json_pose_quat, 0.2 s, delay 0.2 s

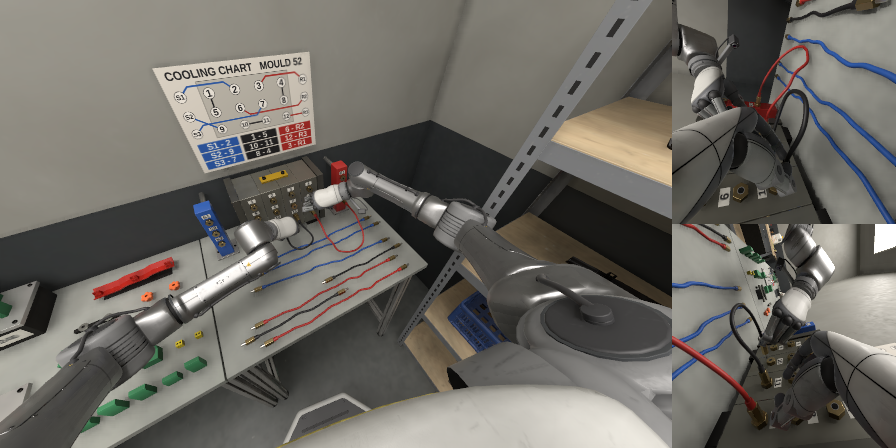R 766 -136 124, 56 40 -72, -28 91 30, 12, tips 16 31 122, 18 71 124, 6 46 80, -11 44 71. L 719 -21 79, 64 12 -76, -19 98 0, 0, tips 18 -40 123, 19 -62 124, 7 -49 69, -11 -46 61. Base. Camera 134 -27 712, 65 -22 -73, -32 -95 0
{"right": {"position": [0.766, -0.136, 0.124], "rotation": [0.322, -0.084, 0.924, 0.190], "gripper": 0.012, "thumb": [0.016, 0.031, 0.122], "index": [0.018, 0.071, 0.124], "middle": [0.006, 0.046, 0.080], "ring": [-0.011, 0.044, 0.071]}, "left": {"position": [0.719, -0.021, 0.079], "rotation": [0.343, -0.088, 0.935, 0.031], "gripper": 0.000, "thumb": [0.018, -0.040, 0.123], "index": [0.019, -0.062, 0.124], "middle": [0.007, -0.049, 0.069], "ring": [-0.011, -0.046, 0.061]}, "base": [0.000, 0.000, 0.000]}

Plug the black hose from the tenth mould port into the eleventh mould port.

{"right": {"gripper": 0.011, "index": [0.017, 0.070, 0.123], "middle": [0.006, 0.047, 0.080]}, "left": {"position": [0.720, -0.020, 0.079], "rotation": [0.371, -0.092, 0.923, 0.037], "thumb": [0.018, -0.046, 0.120], "index": [0.020, -0.055, 0.121]}}
